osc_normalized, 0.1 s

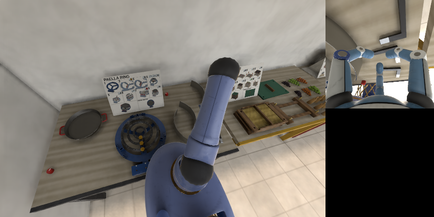R 412 -308 69, -6 7 -100, -74 -67 0, 30, tips 0 -23 132, 20 12 133, -20 12 133. Base. Camera 11 132 809, 57 -15 -81, -25 -97 0

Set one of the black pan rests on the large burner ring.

[0.001, -0.065, -0.031, 0.004, 0.002, -0.229, 0.57, 0.000, 0.000, 0.000, 0.000, 0.000, 0.000, 0.000, 0.000, 0.000, 0.000, 0.000, 0.000]
